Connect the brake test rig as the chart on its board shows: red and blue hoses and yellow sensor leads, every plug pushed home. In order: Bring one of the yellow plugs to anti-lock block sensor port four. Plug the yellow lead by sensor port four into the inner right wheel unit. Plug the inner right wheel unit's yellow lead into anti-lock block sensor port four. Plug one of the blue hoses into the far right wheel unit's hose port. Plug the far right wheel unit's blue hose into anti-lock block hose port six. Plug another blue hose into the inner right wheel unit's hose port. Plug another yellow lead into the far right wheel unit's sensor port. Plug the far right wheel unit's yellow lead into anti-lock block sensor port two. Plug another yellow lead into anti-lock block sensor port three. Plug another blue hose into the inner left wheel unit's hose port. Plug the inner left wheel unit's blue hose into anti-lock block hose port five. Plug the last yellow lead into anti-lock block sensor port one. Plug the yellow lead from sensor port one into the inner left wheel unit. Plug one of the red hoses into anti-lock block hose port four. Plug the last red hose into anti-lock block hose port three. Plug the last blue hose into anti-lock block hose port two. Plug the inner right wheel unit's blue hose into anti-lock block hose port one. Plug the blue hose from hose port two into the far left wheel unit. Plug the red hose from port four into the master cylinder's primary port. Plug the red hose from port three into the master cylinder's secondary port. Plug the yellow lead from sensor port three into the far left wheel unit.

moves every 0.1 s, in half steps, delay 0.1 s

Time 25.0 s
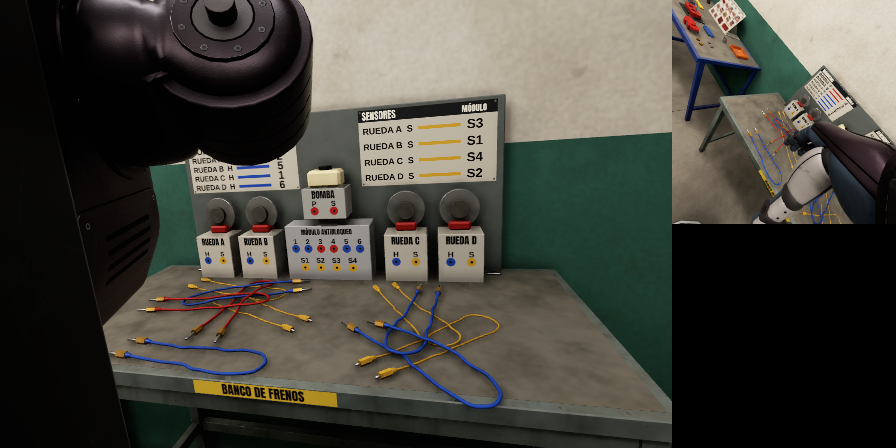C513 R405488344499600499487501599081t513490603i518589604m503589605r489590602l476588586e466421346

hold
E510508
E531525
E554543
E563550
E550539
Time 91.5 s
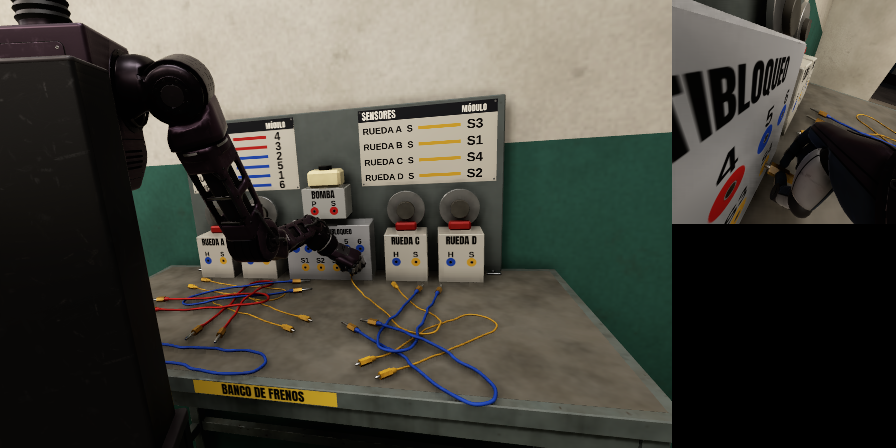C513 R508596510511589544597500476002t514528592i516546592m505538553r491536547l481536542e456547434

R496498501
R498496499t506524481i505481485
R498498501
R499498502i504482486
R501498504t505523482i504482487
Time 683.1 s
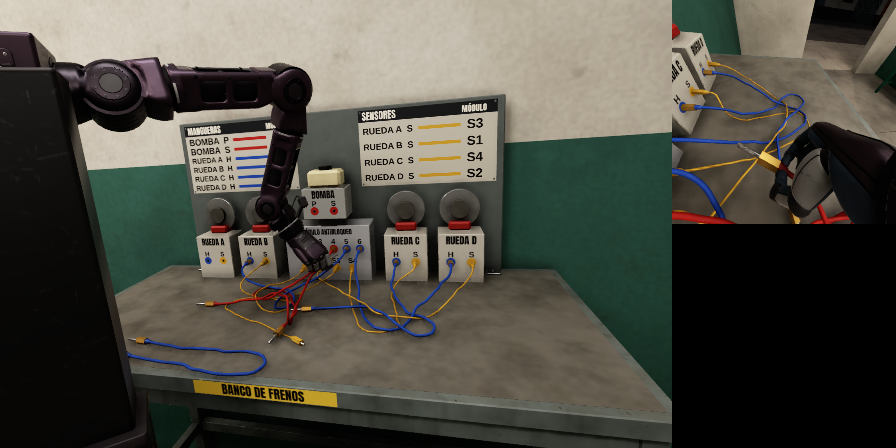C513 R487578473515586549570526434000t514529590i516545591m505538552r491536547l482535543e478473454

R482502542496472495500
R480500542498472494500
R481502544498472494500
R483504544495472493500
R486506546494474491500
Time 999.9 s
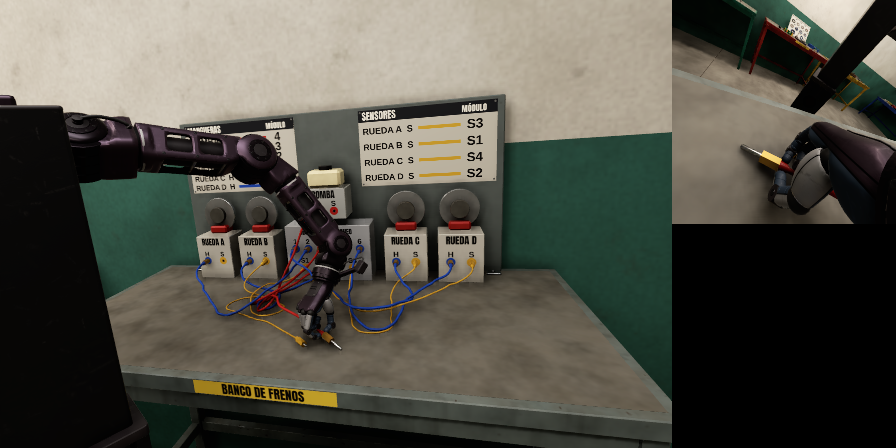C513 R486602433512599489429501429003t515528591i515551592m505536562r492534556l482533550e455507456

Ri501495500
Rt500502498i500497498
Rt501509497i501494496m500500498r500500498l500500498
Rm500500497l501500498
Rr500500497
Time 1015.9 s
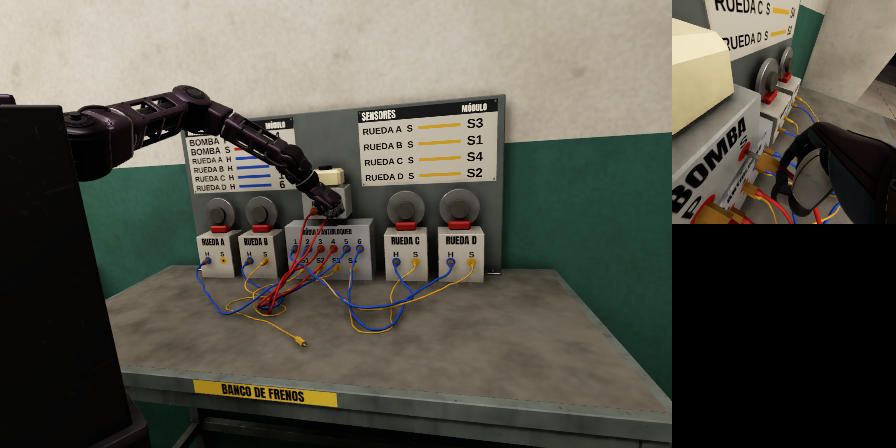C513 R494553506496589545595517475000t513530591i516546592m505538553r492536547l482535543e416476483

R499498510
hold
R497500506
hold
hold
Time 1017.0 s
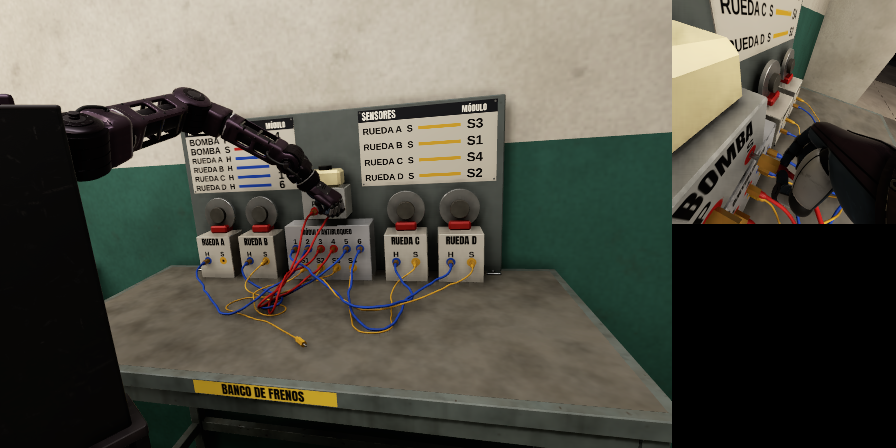C513 R495553508496589545595517474000t513530591i516546592m505538553r492536547l482535543e416478483

hold
R497500512
R497500516
R497500516
hold
hold
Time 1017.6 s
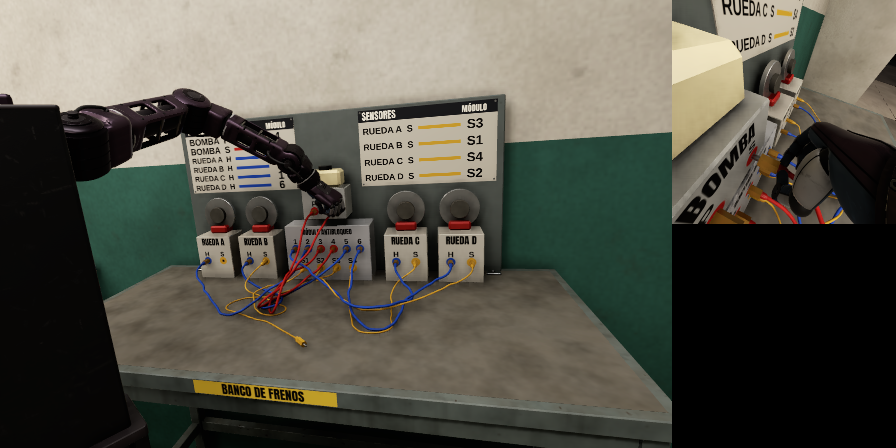C513 R495553508496589545595517474000t513530591i516546592m505538553r492536547l482535543e416478483

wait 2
R496500518
R496500522
hold
R495500514
hold
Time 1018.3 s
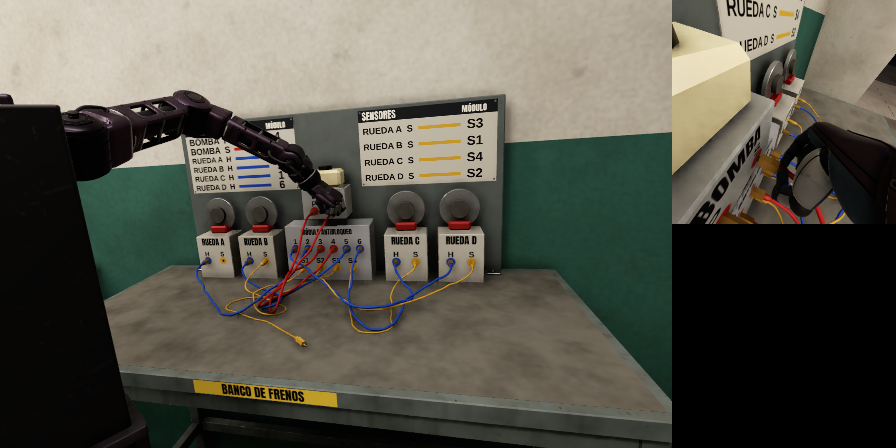C513 R495553510496589545595517474000t513530591i516546592m505538553r492536547l482535543e416479483

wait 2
R495500514
R496498518
R496500518
hold
R495500512502498500500
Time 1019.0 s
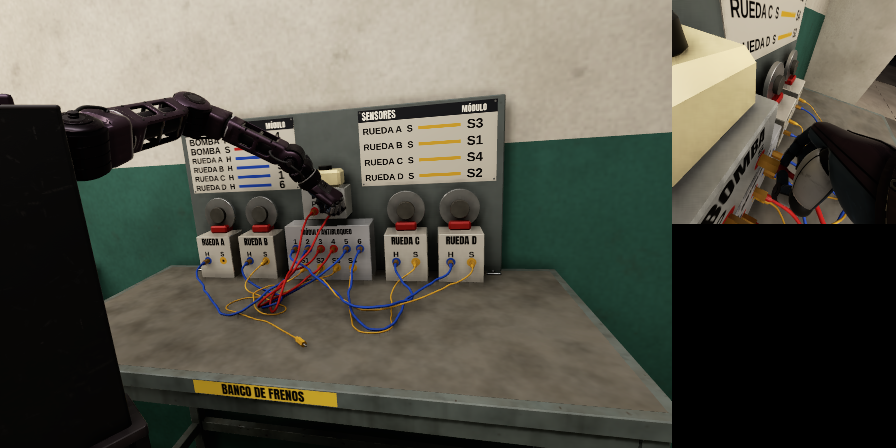C513 R495553511496589545595517474000t513530591i516546592m505538553r492536547l482535543e416480484

hold
hold
hold
R495500516
R496500518
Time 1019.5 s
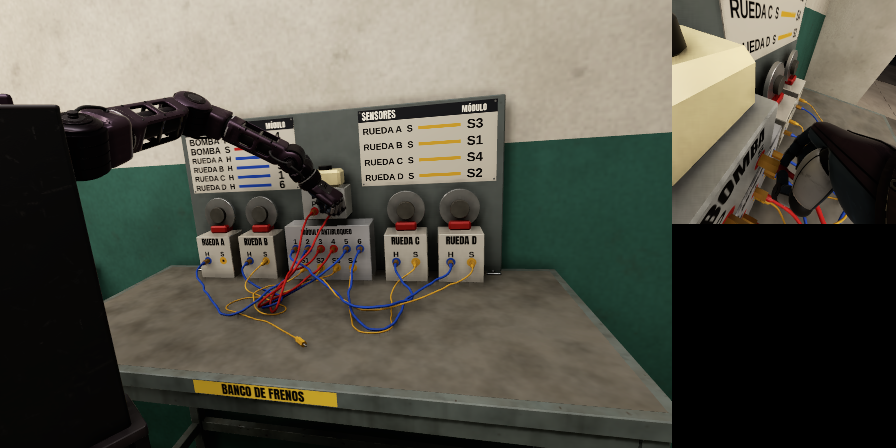C513 R495553511496589546595517475000t513530591i516546592m505538553r492536547l482535543e416480484

hold
hold
R496500518
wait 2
R495500514
R495500508
R492500505
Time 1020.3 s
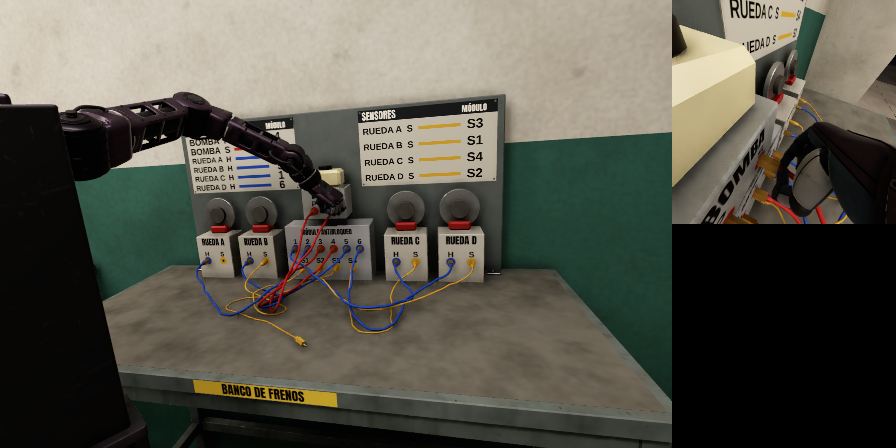C513 R495553511496589546595517475000t513530591i516546592m505538553r492536547l482535543e416480484

R492502501
R490502497
R490502495
R492500495
R492500495
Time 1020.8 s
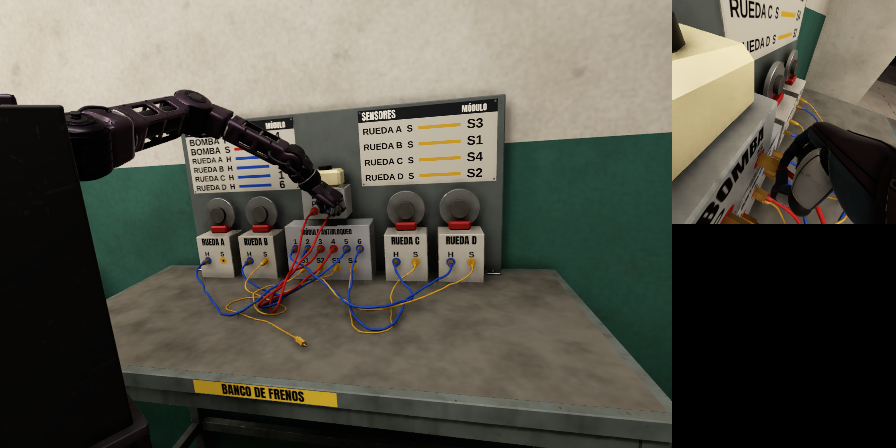C513 R495553510496589546595517475000t514530591i516546592m505538553r492536547l482535543e416478483

hold
hold
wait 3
R494500497t502514493i503487491m500500501
R496500498t501506496i501495495m500499504r500500502l501498502
Rt500498499i499505498m500498507r500497505l501497504
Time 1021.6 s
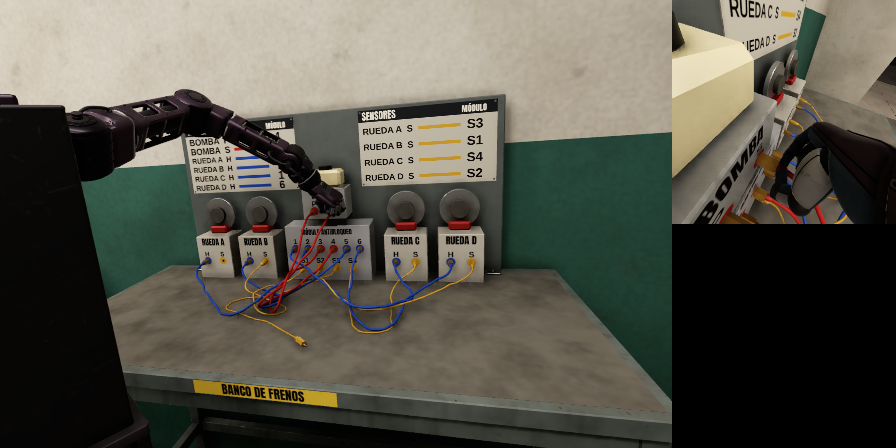C513 R495553510496589546595517475000t514530591i516546592m505538553r492536547l482535543e416478483

Rt500495500i499508499m500499507r500498504l500499504
Rt500494501i499508500r500499503l500499503
Rt500495501m500500504r500500502
Rt500498500i500502500m500500502l500500501
Rr500500502l500500502
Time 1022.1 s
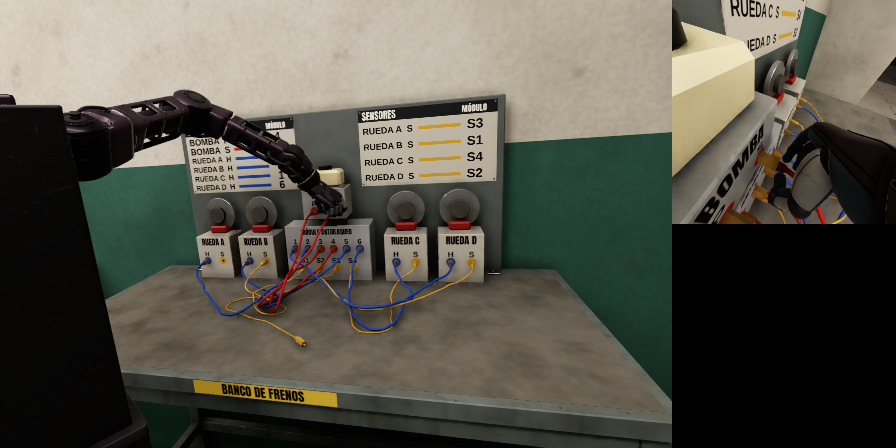C513 R495553510496589546595517475008t514525591i515555591m505536561r492534552l482533548e416479483

Ri500499500
R497496494r500500502
R497490492l500500501
R497482486
R496476480r500500501
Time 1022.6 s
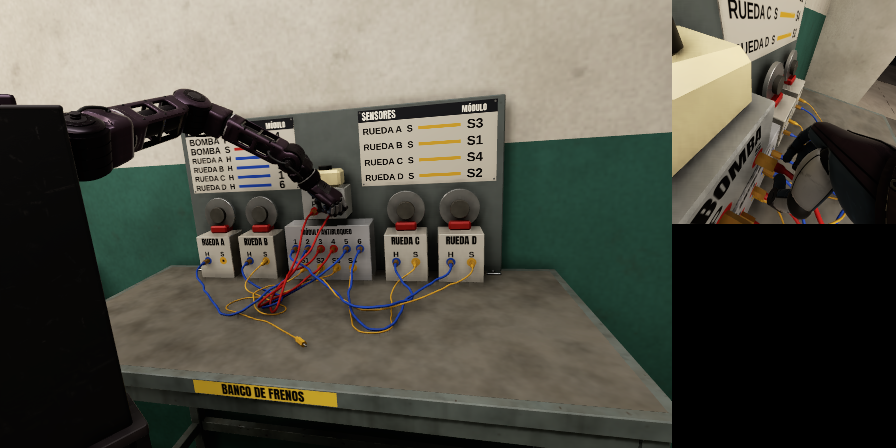C513 R495552510496589546595517475009t514524590i515554591m505536562r492534555l482533550e416478483

R496474474e497478494
R494476474500502500500e497480494
R494480472502506498500
R495484470502510498500
R495486468502512496500
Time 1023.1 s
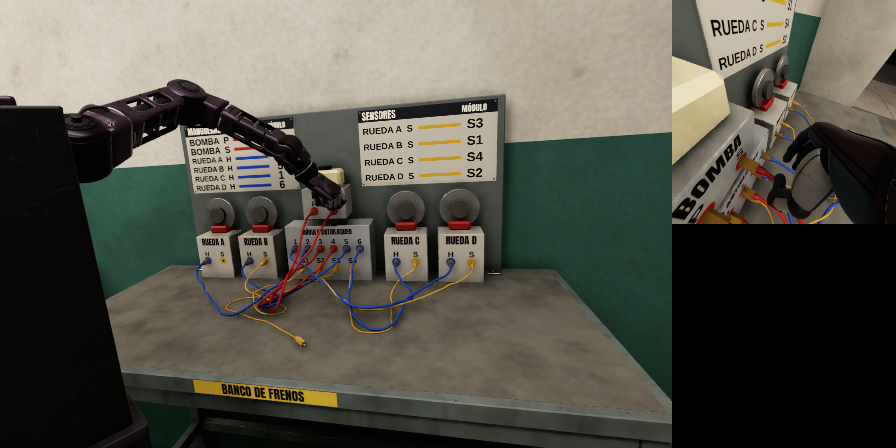C513 R494547504498589546595517473009t514524590i515554591m505536562r492534556l482533550e414473482

R495488466502512496500
R495490466502512496500
R496494472502510498500
R498496480
hold
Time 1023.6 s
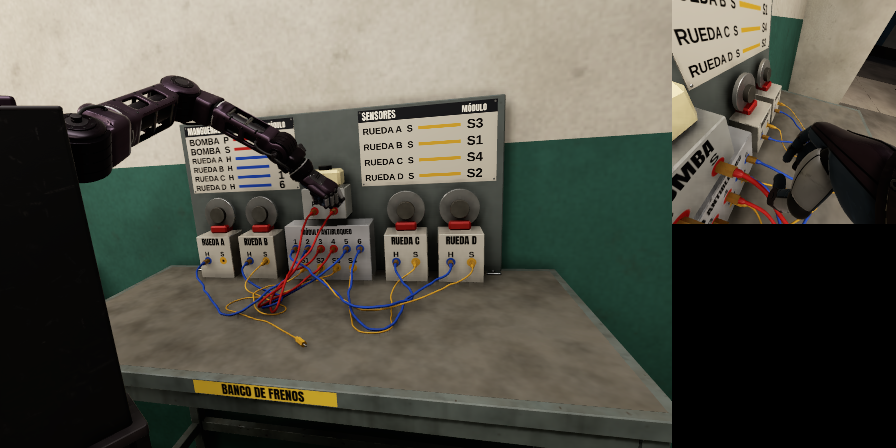C513 R494544497504588548592515464009t514524590i515554591m505536562r492534556l482533550e411470482

hold
hold
R497500486500506498500t500497500i500504500
R498502474500514498500
R499502462500524498500t500497500
R500504454500530500500
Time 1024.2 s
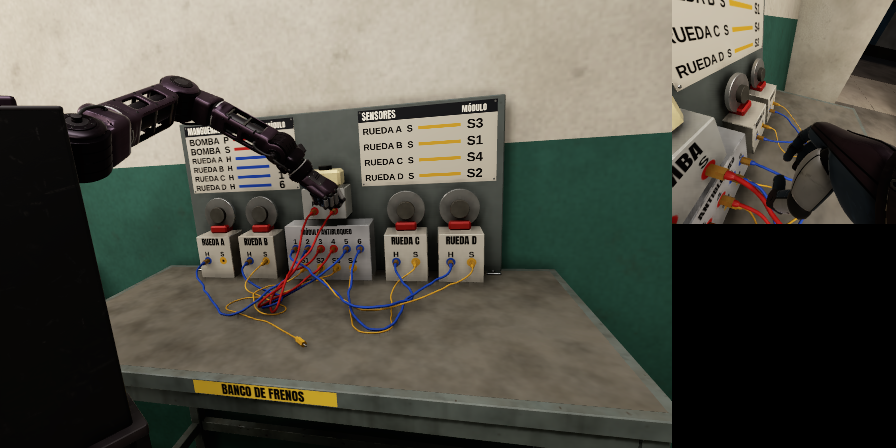C513 R494544494507588547590514460012t514522590i515557591m505536562r492534556l482533550e410470482

R498508448502532500500
R497512446502532498500
R496514448500534498500
R496516448500534498500
R494516450500532500500
